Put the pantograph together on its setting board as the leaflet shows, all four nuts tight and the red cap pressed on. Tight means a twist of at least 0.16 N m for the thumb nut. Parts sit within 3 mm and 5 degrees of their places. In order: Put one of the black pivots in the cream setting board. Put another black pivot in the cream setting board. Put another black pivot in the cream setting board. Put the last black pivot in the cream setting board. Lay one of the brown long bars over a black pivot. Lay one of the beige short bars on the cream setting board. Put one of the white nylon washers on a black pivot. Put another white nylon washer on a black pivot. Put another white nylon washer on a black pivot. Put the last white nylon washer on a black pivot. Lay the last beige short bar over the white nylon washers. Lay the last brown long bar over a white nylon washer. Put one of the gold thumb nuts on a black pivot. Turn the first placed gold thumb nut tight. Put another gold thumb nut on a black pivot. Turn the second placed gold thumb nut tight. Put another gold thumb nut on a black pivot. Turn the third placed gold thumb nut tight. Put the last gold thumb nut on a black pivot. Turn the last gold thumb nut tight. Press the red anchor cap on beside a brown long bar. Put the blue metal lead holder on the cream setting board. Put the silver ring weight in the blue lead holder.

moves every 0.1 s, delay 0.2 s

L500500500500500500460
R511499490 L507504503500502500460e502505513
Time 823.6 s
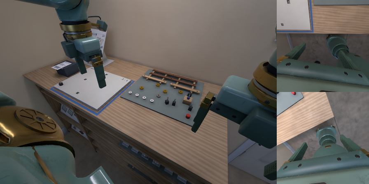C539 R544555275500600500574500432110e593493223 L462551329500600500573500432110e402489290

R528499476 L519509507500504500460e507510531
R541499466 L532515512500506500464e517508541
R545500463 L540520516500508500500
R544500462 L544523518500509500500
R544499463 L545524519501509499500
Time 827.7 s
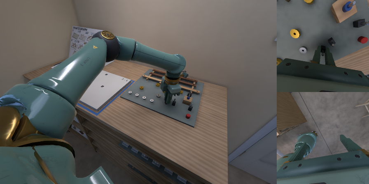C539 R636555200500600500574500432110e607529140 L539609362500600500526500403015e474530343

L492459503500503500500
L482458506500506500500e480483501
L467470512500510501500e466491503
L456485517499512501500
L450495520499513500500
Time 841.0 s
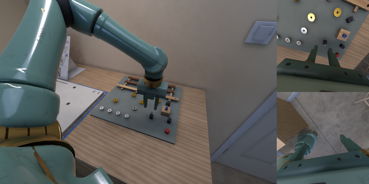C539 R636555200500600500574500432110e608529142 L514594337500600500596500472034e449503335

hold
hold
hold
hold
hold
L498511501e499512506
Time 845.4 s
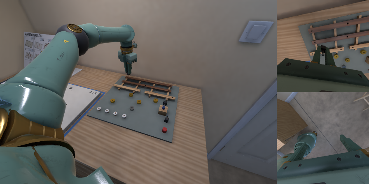C539 R636555200500600500574500432110e607529140 L484590407500600500573500432015e449525344

B496509540
B494512553
B493514563
B493515568
B493516569
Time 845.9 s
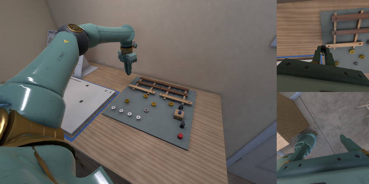C539 R636555200500600500574500432110e606529137 L484590407500600500573500432015e453525344

B493515566
B494513558
L500499499500500501500 B495511547
B497508531
B499504514
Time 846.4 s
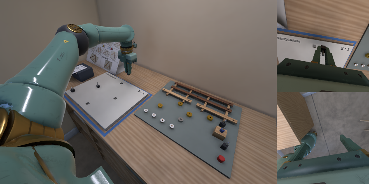C539 R636555200500600500574500432110e607529138 L484590407501600500573500432015e452525344

L501499498500500500500
hold
hold
hold
hold
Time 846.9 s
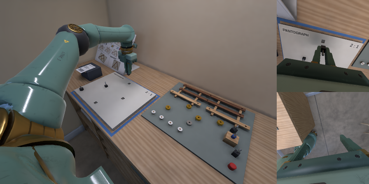C539 R636556200500600500574500432110e607529140 L484590407500600500573500432015e449525344

hold
L500511499503500500500
L500524498505500500500
L500530498506500500500
L501529499506500500500
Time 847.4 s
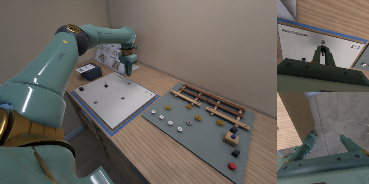C539 R636555200500600500574500432110e607529140 L484593406500600503573502432015e448526344

L501523499505500500500
L500516500
hold
L499502500
hold
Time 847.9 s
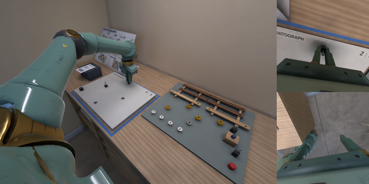C539 R636555200500600500574500432110e607529140 L484606406499600510573507432015e445529344

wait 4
L499498499
hold
hold
hold
L500500500
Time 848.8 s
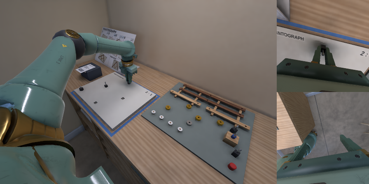C539 R636555200500600500574500432110e607529140 L484606406499599510573507432015e445529344

L500502501
L500504501501501500500
L499504500
L499502498
L499502497
L499502497
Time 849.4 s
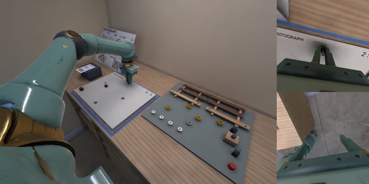C539 R636555200500600500574500432110e607529140 L484607406500599511573508432015e445530344

L500501498499500500500
L500501499497500500500
L500502500495500500500
L499503501494500500500
L499503501495500500500
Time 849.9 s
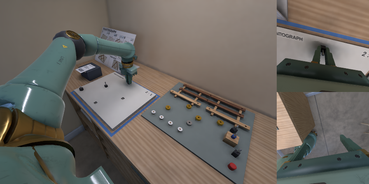C539 R636555200500600500574500432110e607529140 L484608406500600509573507432015e445530344

L500503500496500500500
L500502500497500500500
hold
hold
hold
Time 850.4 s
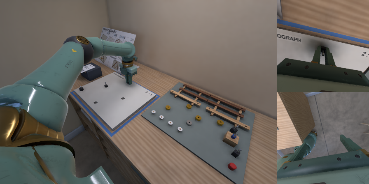C539 R636555200500600500574500432110e607529140 L484609406500600500573500431015e451534345

L500500500500500500517
hold
hold
hold
hold
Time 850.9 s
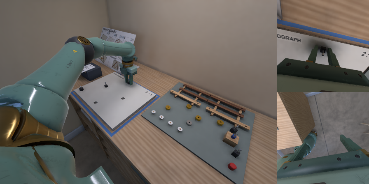C539 R636555200500600500574500432110e607529140 L484610406500600500573500431032e451534345

hold
L499483500
L498466499
L496453494500498500500
L494450487500496500500
L489455476500495500500
L484464463499494500500
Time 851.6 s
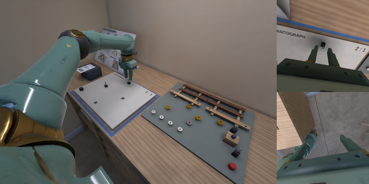C539 R636555200500600500574500432110e607529140 L483597405500600500574500432032e447527344

L480478454499494500500
L480490450499494501500e449503482
L483498455499495501500
L487500465499496500500
L492501480
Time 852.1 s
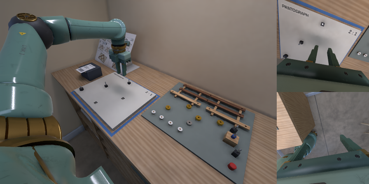C539 R636555200500600500574500432110e607529140 L476582386500600501580501440032e424519336

hold
hold
L500500499
hold
L499499499
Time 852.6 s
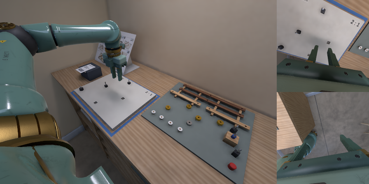C539 R636555200500600500574500432110e607529140 L472582377500600501582500443032e415523332

L497499500500499500500
L494499499
L491499498500499500500e493502496
L489499497499498500500e492501495
L488499496499498500500e492501495
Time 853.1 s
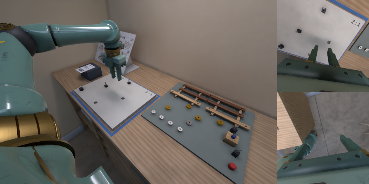C539 R636555200500600500574500432110e607529140 L471581376500600500583500444032e414524331

L486500495499498500500e489503493
L486501493498498500500e488507493
L487503492498499499500e488509493
L489505490498499499500e488511493
L491506488497500498500e489514494
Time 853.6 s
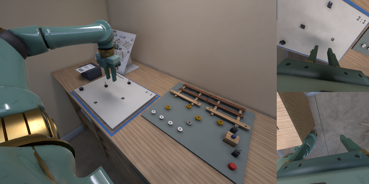C539 R636555200500600500574500432110e607529140 L464581374501600498585499447032e409526328

L495507487496501498500e491515495
L499508486496502498500e493516496
L504510485496503498500e496517498
Re499499500 L508509484496505497500e498518500
L512508484497507497500e501520502
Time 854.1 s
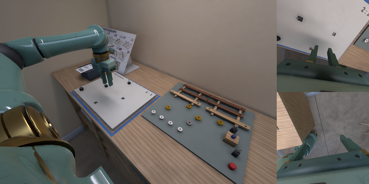C539 R636555200500600500574500432110e607529140 L461585368504600493584493446032e403534325

L517506484498508497500e505519505
L521505484498509498500e508518507
L524502485499511498500e510516508
L524500485500512498500e514513510
L525498486501512499500e516511511
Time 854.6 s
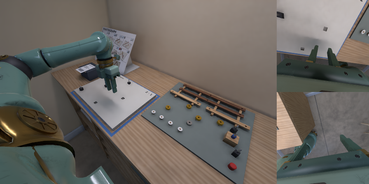C539 R636555200500600500573500432110e607529140 L469589359508599487576486436032e404544327

L525495487502512500500e518507512
L523494488502512500500e516501511
L521493489503511500500e515499510
L519491491504511501500e516498510
L517491493505510502500e515496509
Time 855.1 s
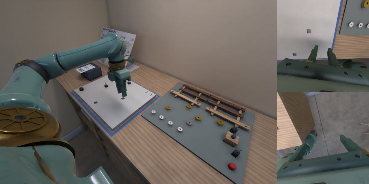C539 R636556200500600500574500432110e607529140 L482588353506599488559487421032e413548333

L514491494505509501500e515494508
L512492494504508501500e511494506
L509492495504507502500e511494506
L507493497504505502500e510494505
L505495498503503501500e506496503
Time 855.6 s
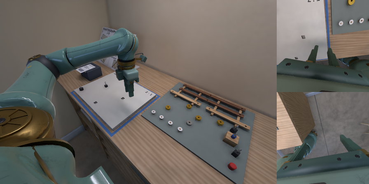C539 R636555200500600500574500432110e607529140 L491584349502600495545495411032e421546337

L503496498502503500500e503497501
hold
hold
L500500500
hold
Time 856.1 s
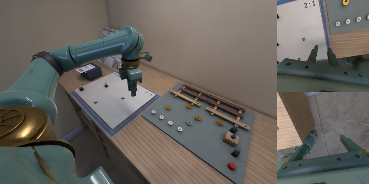C539 R636556200500600500574500432110e607529140 L493582348500600500538500408032e424544339

hold
L514501500500501500505
L529504501500502500500
L541506501500503500497
L547507500500503500500
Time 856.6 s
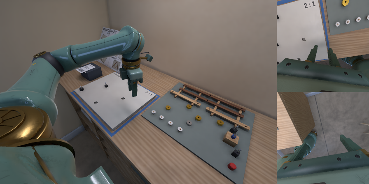C539 R636556200500600500574500432110e607529140 L496582348500600500538500408037e426545340

L550507500500503500500
L551507501500503500500
L551507501501503499500
L551507501501503499500
L551507500501504499500
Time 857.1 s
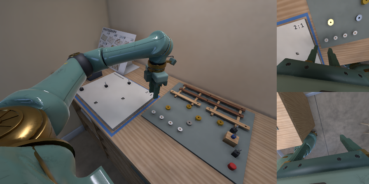C539 R636556200500600500574500432110e607529140 L520586349499600499533499406034e450548345

L551507500501504499500
L551507500500503499500
L551506500500503499500
L551506501501504499500e552506478
L549506501501504499500
